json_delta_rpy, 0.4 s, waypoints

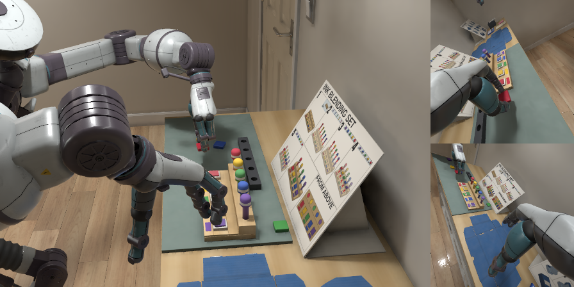R 499 -636 290, 0 0 -100, 87 50 0, 119, tips 21 -14 152, 30 130 154, 6 130 155. L 662 -1 93, 0 -2 -100, -5 100 -2, 16, tips 22 -32 154, 23 -83 155, 9 -54 90. Base. Camera 443 -1235 763, 18 86 -48, 98 -22 -3

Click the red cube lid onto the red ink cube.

{"right": {"position": {"x": 0.3, "y": -0.4, "z": 0.4}, "rotation": {"roll": 0.1, "pitch": -0.2, "yaw": -0.6}, "thumb": {"thumb_x": -0.1, "thumb_y": 0.1, "thumb_z": 0.0}, "index": {"index_x": 0.0, "index_y": -0.1, "index_z": 0.0}}, "left": {"position": {"x": 11.1, "y": -82.9, "z": -11.1}, "rotation": {"roll": -0.2, "pitch": 0.0, "yaw": -7.9}, "grip": 0.02, "thumb": {"thumb_x": 0.1, "thumb_y": -3.3, "thumb_z": -0.6}, "index": {"index_x": 0.0, "index_y": 2.2, "index_z": 0.2}, "middle": {"middle_x": 0.0, "middle_y": 0.0, "middle_z": 0.8}}, "base": {"forward": 0.0, "left": 0.1, "turn_left": 0.0}}
